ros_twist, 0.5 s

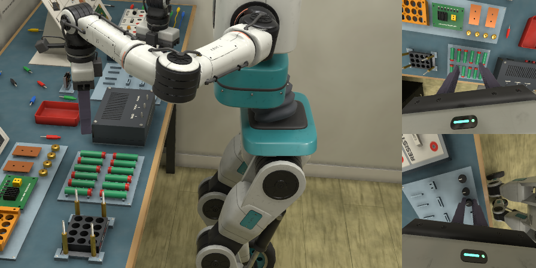R 308 -230 20, 0 0 -100, -90 44 0, 20. L 443 298 162, 0 0 -100, 22 -98 0, 60. Base. Camera 178 1660 984, -1 -85 -53, -100 -1 4

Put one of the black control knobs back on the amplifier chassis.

right_twist: {linear: {x: 0.000, y: 0.014, z: 0.062}, angular: {x: 0.00, y: 0.00, z: 0.00}}
right_gripper: {position: 0.000}
left_twist: {linear: {x: 0.000, y: 0.000, z: 0.000}, angular: {x: 0.00, y: 0.00, z: 0.00}}
left_gripper: {position: 0.060}
cmd_vel: {linear: {x: 0.000, y: 0.000}, angular: {z: 0.000}}
